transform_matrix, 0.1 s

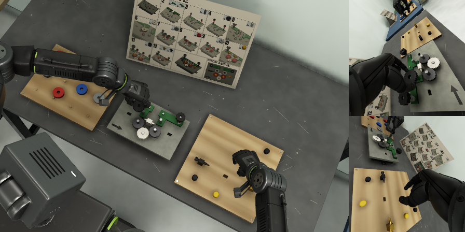R 450 -363 147, 0 0 -100, 71 70 -1, 11, tips 13 23 104, 13 56 106, 5 36 63, -8 34 55, -18 33 50. L 494 4 118, 0 -2 -100, -32 95 -2, 20, tips 13 -17 104, 13 -62 105, 5 -38 53, -9 -36 47, -19 -35 43. Base. Camera 34 -251 1396, 35 10 -93, 46 -89 8
right matrix: -0.704 0.710 -0.005 0.450 0.710 0.704 -0.002 -0.363 0.002 -0.005 -1.000 0.147; gripper: 0.011; thumb: 0.013 0.023 0.104; index: 0.013 0.056 0.106; middle: 0.005 0.036 0.063; ring: -0.008 0.034 0.055; little: -0.018 0.033 0.050
left matrix: -0.946 -0.324 0.001 0.494 -0.324 0.946 -0.020 0.004 0.005 -0.020 -1.000 0.118; gripper: 0.020; thumb: 0.013 -0.017 0.104; index: 0.013 -0.062 0.105; middle: 0.005 -0.038 0.053; ring: -0.009 -0.036 0.047; little: -0.019 -0.035 0.043
base: 0.000 0.000 0.000

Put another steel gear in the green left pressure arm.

right matrix: -0.704 0.710 -0.005 0.450 0.710 0.704 -0.003 -0.363 0.002 -0.005 -1.000 0.147; thumb: 0.012 0.023 0.104; middle: 0.005 0.037 0.062
left matrix: -0.950 -0.312 0.010 0.500 -0.312 0.950 -0.026 -0.012 -0.001 -0.028 -1.000 0.105; gripper: 0.005; thumb: 0.014 -0.030 0.102; index: 0.014 -0.049 0.103; middle: 0.005 -0.037 0.053; little: -0.018 -0.035 0.043
